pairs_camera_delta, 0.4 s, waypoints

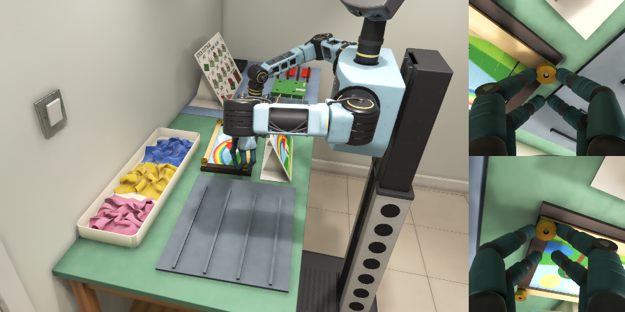R 71 -144 1562, -10 84 54, 19 55 -82, 20, tips 18 -19 131, 19 18 131, -19 13 129, -19 -14 130. L 27 31 1297, -9 85 52, 48 50 -72, 19, tips 19 17 131, 19 -18 131, -19 -10 128, -19 8 128. Base. Camera 798, 2 -83 -56

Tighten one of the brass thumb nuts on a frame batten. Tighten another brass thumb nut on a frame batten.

R: position x=-1 y=-3 z=+6 rotation rx=-0.4 ry=+19.6 rz=+13.0 grip=-16 thumb thumb_x=+0 thumb_y=+5 thumb_z=-2 index index_x=+0 index_y=-6 index_z=-2 middle middle_x=+0 middle_y=-1 middle_z=-1 ring ring_x=+0 ring_y=+1 ring_z=-1 | L: position x=+3 y=+2 z=-2 rotation rx=+0.4 ry=-11.3 rz=-7.5 grip=+10 thumb thumb_x=+0 thumb_y=+7 thumb_z=+0 index index_x=+0 index_y=-6 index_z=+0 middle middle_x=+0 middle_y=-9 middle_z=+2 ring ring_x=+0 ring_y=+9 ring_z=+2 | base forward=+0 left=+0 turn_left=+0.0
